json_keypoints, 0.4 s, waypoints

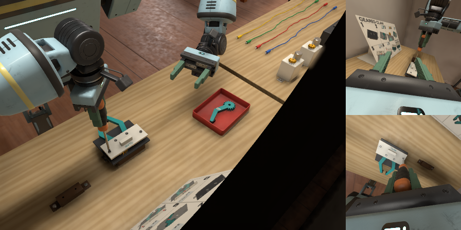R 385 10 202, 0 0 -100, 73 -68 1, 29. L 394 271 200, 42 -91 0, -91 -42 0, 66. Base. Camera 838 -115 688, -53 42 -74, 60 80 2
{"right": {"points": [384.8, 10.7, 322.4, 367.5, 27.0, 202.3, 403.1, -6.4, 202.5]}, "left": {"points": [343.2, 380.1, 200.0, 354.8, 253.2, 200.1, 432.7, 289.4, 200.0]}, "base": [0.0, 0.0, 0.000]}

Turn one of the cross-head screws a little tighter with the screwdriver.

{"right": {"points": [387.2, 12.1, 316.4, 383.7, 21.3, 196.4, 390.7, 2.6, 196.4]}, "left": {"points": [344.1, 380.3, 199.7, 355.7, 253.4, 199.8, 433.6, 289.6, 199.6]}}
